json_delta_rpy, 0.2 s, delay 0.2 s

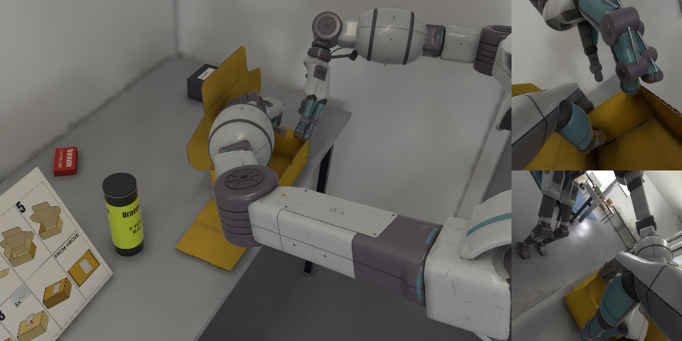R 640 -428 937, 24 19 -95, -41 91 7, 113, tips 21 -7 153, 30 130 153, 6 123 154. L 735 -417 860, 11 -25 -96, -7 96 -26, 5, tips 23 -37 153, 29 -61 153, 7 -63 154. Base. Camera 204 752 1810, 33 -69 -65, -88 -47 4

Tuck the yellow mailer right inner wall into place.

{"right": {"position": {"x": 3.3, "y": 2.2, "z": 1.0}, "rotation": {"roll": 0.3, "pitch": 1.1, "yaw": -1.5}, "grip": 0.85, "thumb": {"thumb_x": 0.0, "thumb_y": 4.3, "thumb_z": 0.0}, "index": {"index_x": 0.0, "index_y": -5.2, "index_z": 0.3}, "middle": {"middle_x": 0.0, "middle_y": -4.0, "middle_z": 0.0}}, "left": {"grip": 0.00}}
